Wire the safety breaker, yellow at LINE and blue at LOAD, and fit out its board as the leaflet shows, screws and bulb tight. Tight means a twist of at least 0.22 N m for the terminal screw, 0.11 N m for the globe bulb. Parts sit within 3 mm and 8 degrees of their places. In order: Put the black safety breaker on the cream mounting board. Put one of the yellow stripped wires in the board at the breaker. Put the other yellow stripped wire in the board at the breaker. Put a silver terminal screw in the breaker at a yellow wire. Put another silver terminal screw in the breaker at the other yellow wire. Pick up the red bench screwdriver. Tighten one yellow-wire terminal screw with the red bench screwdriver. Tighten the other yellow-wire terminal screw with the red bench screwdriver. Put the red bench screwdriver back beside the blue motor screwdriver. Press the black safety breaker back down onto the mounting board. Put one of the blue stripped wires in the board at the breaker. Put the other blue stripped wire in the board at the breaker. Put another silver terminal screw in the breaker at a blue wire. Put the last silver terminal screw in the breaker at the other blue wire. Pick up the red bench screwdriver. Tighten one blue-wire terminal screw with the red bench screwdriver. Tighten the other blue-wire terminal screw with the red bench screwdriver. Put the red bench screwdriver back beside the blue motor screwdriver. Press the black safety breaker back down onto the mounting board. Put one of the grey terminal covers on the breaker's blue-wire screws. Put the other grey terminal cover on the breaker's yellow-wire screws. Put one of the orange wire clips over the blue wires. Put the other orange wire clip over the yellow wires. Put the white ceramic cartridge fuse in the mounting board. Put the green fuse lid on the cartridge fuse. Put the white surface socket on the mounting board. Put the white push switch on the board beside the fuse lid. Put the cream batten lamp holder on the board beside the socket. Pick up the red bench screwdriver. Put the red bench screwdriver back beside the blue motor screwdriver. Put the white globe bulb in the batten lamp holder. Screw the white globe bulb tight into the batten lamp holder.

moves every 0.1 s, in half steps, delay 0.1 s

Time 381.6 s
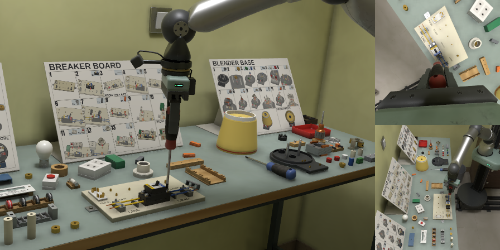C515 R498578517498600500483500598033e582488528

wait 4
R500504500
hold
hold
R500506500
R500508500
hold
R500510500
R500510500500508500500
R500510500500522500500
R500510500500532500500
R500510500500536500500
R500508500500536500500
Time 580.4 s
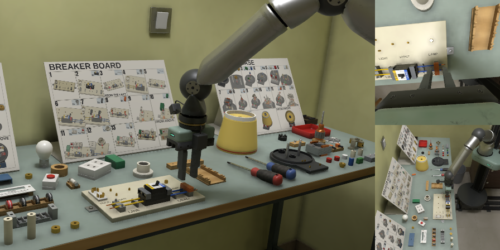C515 R509610532498600503580500559027e578494518

R501490506500500500497
R500500500
R500500500
hold
hold
hold
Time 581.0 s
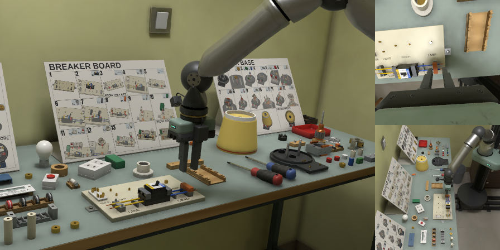C515 R510607533497600503580500560024e579492519

R504498541502496501500
R505496582503492502500
R506496598503490502500
R502496590503490502500
R503494591503492502500
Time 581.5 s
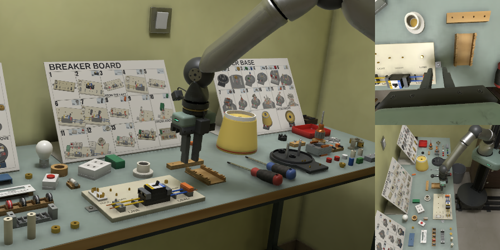C515 R510606549496600504577500564024e580491526

R505492595503492502500
R507490596503490502500
R505490595503490502500
R504490594503492502500
R502494592503492502500
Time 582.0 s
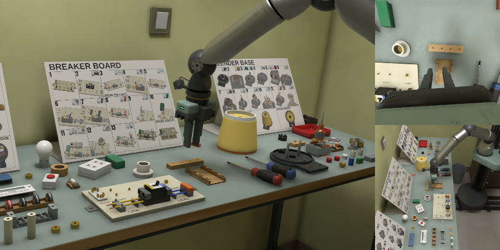C515 R512604573493600506571500570024e581493540

R504500586504492505500
R509506580504492505500
R512508580503492502500
R511508581503492502500
R511510584504492505500
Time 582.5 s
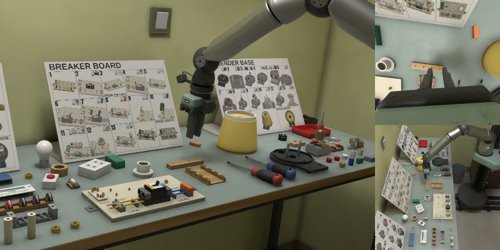C515 R514604599490599509565500576024e583497554

R510508586504492505500
R509510583503492502500
R508510582503492502500
R507516573
R506524565
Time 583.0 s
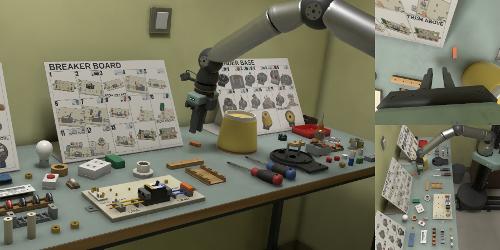C515 R516607619486598510559500580024e586505567

R502528560
R502528557
R501528541
R500528520
R500526510
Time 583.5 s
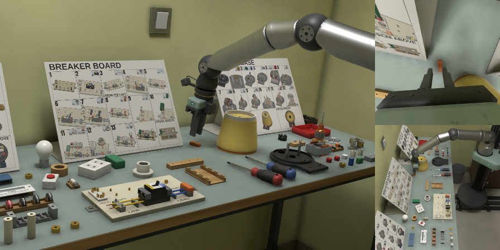C515 R517615635486598510559500581024e587520576

R500522510
R500516507
hold
hold
hold
R502502501
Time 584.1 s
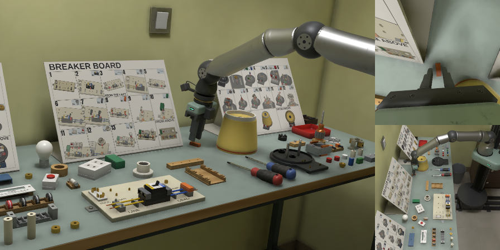C515 R517619637485598510559500581024e587525578

R503506500
R503512500
R503512500
R502510501
R500508500
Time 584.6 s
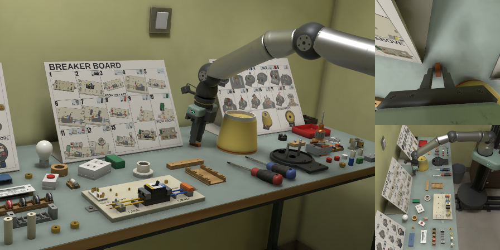C515 R518621637486598510559500581024e587526578

R500508500
R500508500
R502508501
hold
R500502500
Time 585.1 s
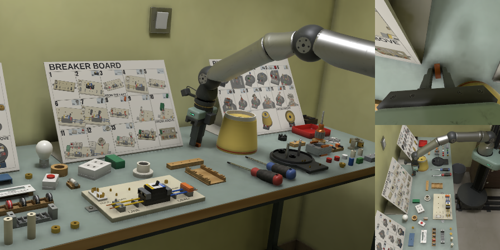C515 R518623637485598510559500581024e587527578

hold
hold
R500500500500500500494
hold
R500500500500500500494
hold
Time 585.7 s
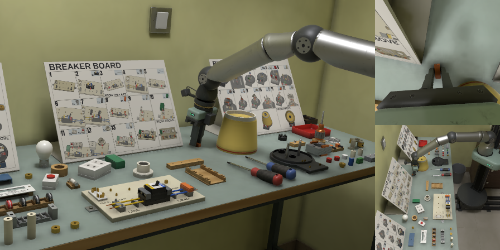C515 R518623637485598510559500581013e587528578

R500500500500500500496
hold
R500500500500500500496
R500500500500500500504
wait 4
R500492500500500500490
R498486499
R498484499
R498482496
R494470488
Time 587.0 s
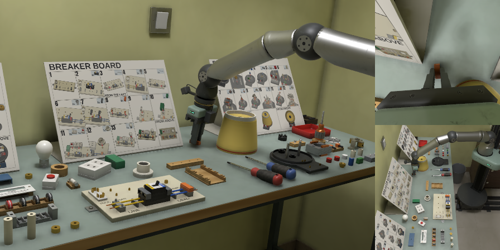C515 R517621637485598510559500581013e587526578

R489458479
R486454472
R486456469
R481468450500502500500
R473482426500504500500
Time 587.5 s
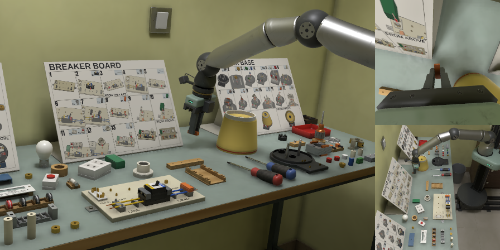C515 R515612632485598511559500581013e586516574

R467490414500506500500
R467490414500508500500
R468488417500508500500
R467488414500506500500
R469490413498506499500
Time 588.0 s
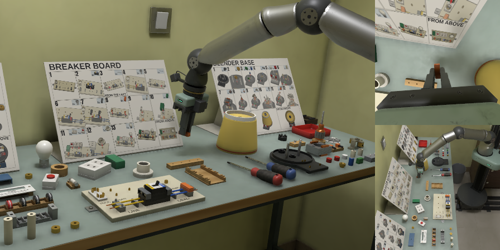C515 R506606609485598512564500577013e581507560

R469488413500506500500
R467486412500506500500
R466486413500506500500
R468492420500506500500
R471494422500506500500
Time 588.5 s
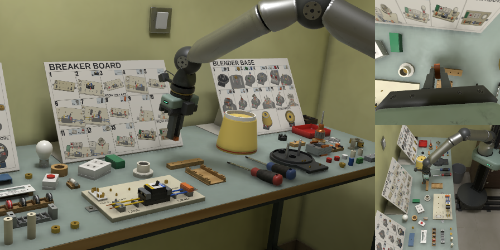C515 R498603587486598512568500573013e577504545

R474498422500504500500
R473500421500504500500
R471500420500506500500
R471498420500506500500
R471496417500504500500
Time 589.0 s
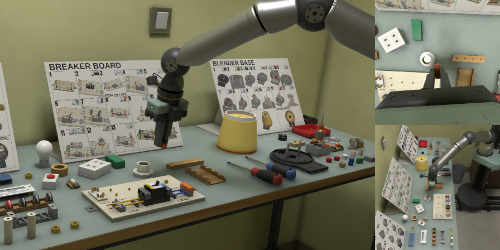C515 R490602563487598513572500569013e574505532

R466496416500504500500
R466498416500506500500
R468500420
R469498423500504500500
R471500422499506502500
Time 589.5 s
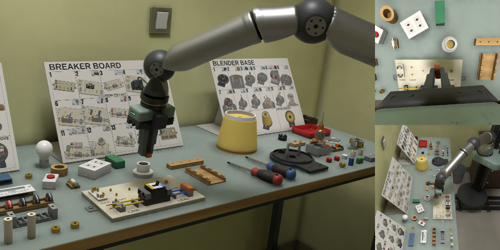C515 R482602542488598514575500566013e570511520

R477508425499506502500
R483514427498504503500
R485518428496504505500
R484514429496504505500
R484516429498504503500
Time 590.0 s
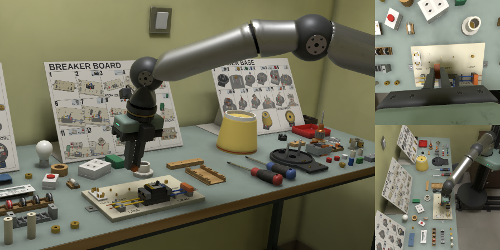C515 R475604520486598513578503562013e568519511

R484516432498506503500
R488518453
R494518475499500502500
R498518486
R499516484
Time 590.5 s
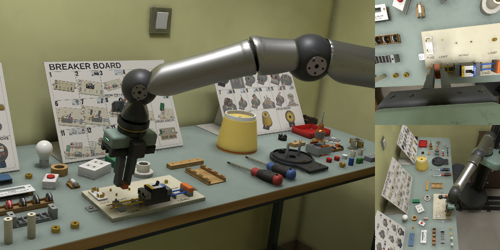C515 R472608506485598512580505559013e567529505

R498518486
R499520489
R499516492
R500510497
R500510500
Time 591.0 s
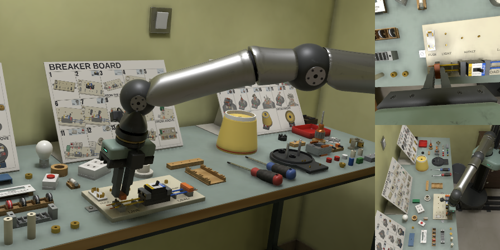C515 R471613502484598512580506560013e567534504

R500508500
R500504500
hold
hold
R500502500
R499506502
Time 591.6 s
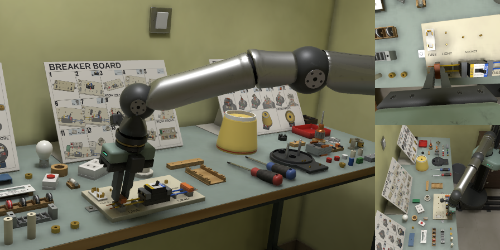C515 R471615502484598512580506560013e567535504

R500506503
R502506501
R500504500
R500504500
R500504500
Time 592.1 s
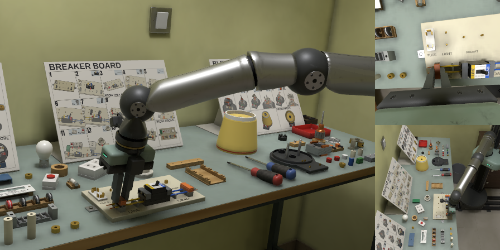C515 R471616502484598512580506560013e567536504

hold
R502504501
R502504501
R500504500
R500504500
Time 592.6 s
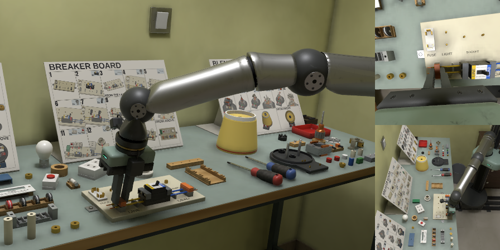C515 R471617502484598512580506560013e567536504

R500504500
R502506501
hold
hold
R500500500
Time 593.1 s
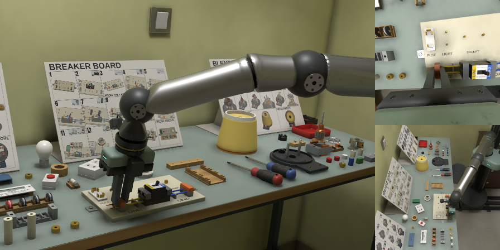C515 R471617502484598512580506560013e567537504

hold
hold
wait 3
R500500500500500500515
R499500502500500500509
hold
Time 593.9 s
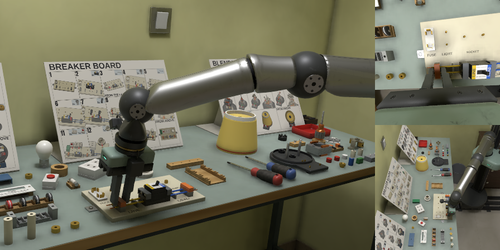C515 R471617502485598512580505560026e567538504

R500498500
R500492500
R498478499
R500462503500500500528
R504442511
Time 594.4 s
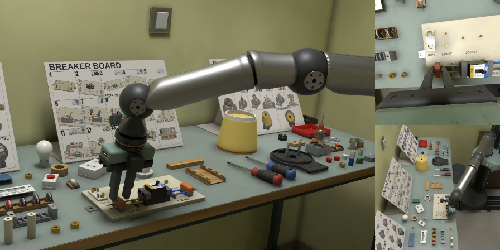C515 R471614502485598512580505560025e567536504

R505440516
R504466511
hold
R498500499
hold
